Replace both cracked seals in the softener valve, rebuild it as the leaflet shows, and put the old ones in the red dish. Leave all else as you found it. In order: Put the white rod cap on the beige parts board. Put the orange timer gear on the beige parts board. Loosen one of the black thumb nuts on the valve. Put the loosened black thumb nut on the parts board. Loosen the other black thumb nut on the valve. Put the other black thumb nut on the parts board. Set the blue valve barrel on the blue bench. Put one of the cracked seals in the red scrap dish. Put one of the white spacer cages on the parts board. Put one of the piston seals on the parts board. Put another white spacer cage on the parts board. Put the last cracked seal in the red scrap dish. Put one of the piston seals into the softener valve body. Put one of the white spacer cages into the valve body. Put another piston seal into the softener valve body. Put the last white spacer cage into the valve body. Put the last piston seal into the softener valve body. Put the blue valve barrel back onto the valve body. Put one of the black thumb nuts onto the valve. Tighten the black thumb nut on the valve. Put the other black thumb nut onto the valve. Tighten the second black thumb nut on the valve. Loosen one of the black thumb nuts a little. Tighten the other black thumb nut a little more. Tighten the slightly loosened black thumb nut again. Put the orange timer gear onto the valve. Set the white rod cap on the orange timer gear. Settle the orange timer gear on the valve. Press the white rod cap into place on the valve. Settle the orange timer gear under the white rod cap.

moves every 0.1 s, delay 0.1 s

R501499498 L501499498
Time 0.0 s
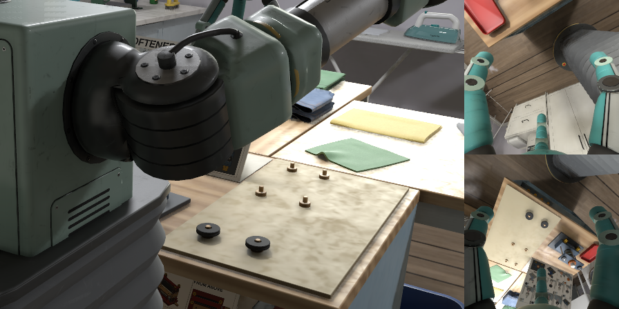C519 R507551503500600500409500541142t500418647i571541647m429541647e556509455 L412564524500600500591500459142t500582647i571459647m429459647e345524520

B502503503
B508512510
R499499500 L499499500 B515524519
B522535528
B528544536
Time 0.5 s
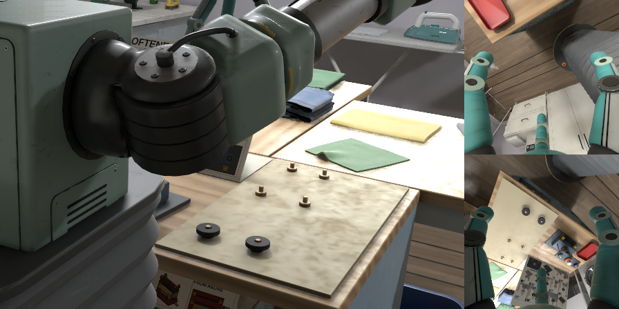C519 R499551514499600500407499536142t500418647i571541647m429541647e548509470 L403563530499600500593501464142t500582647i571459647m429459647e334524524

B532550541
B533554543
B533554543
B531551541
B527545537
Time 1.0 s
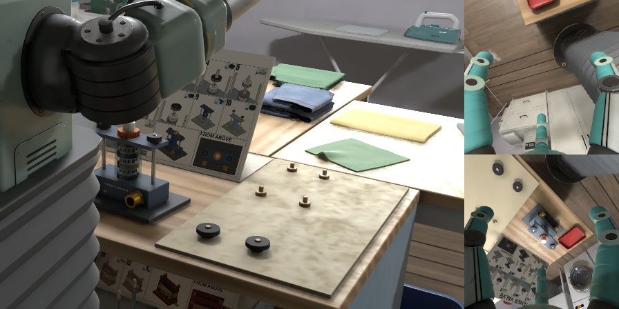C519 R465551547500600499403500523142t500418647i571541647m429541647e526509504 L368564549500600499597500477142t500582647i571459647m429459647e306524531

B522536530
B516525521
B509513511
hold
hold
